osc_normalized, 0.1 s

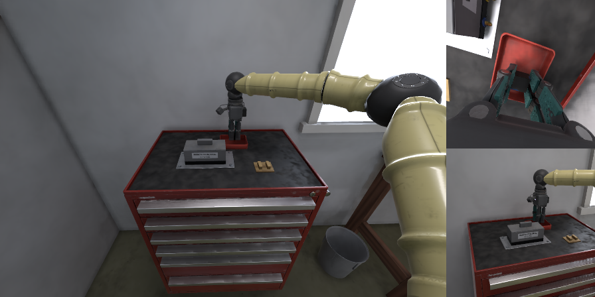R 852 -44 51, 0 0 -100, 100 5 0, 27. Camera 140 0 416, 85 1 -53, 1 -100 0

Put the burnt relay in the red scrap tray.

[-0.005, 0.002, -0.032, 0.000, 0.000, 0.000, 1.00]
